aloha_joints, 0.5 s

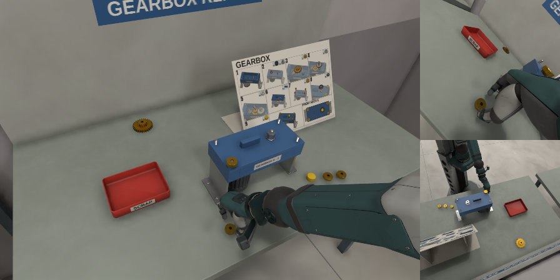R joints 26 9 130 4 0, 482 -189 42, 0 0 -100, 90 -44 0, 25, tips 15 19 124, 15 74 125, 7 44 74. Torso joints 480. Base. Camera 364 178 699, 33 -64 -69, -88 -48 3
[0.454, 0.151, 2.274, 0.074, 0.002, 0.26, 0.015, 0.019, 0.124, 0.015, 0.074, 0.125, 0.007, 0.044, 0.074, 0.480, 0.000, 0.000, 0.000]

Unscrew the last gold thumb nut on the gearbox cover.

[0.481, -0.010, 2.077, 0.428, 0.004, 0.20, 0.015, 0.023, 0.124, 0.015, 0.071, 0.125, 0.007, 0.043, 0.073, 0.480, 0.000, 0.000, 0.000]
